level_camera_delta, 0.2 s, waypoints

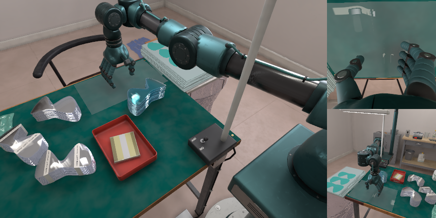R -185 524 702, 0 100 0, -82 0 -58, 84, tips 0 -52 145, 35 49 147, 12 49 147, -12 50 147, -35 50 147. Camera 559, 0 72 70, 100 1 0

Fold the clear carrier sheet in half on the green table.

R497505497500500500501t500500500i500500500r500500500l500500499
